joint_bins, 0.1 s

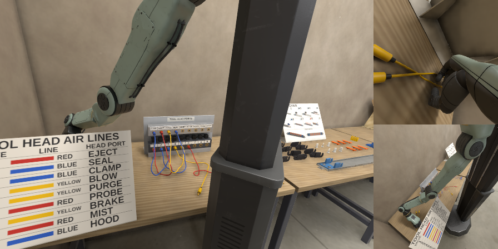R joints 5 33 37 36 -95 -162, 585 87 1, 23 33 -91, -82 58 0, 9, tips 22 36 129, 24 76 130, 8 53 89, -13 48 80. Torso joints 771. Base. Camera -135 386 491, 41 -85 -32, -89 -45 6

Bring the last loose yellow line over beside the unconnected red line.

128 128 127 128 128 128 7 128 128 128 128 128 128 128 128 128 128 128 128 128 128 128 128
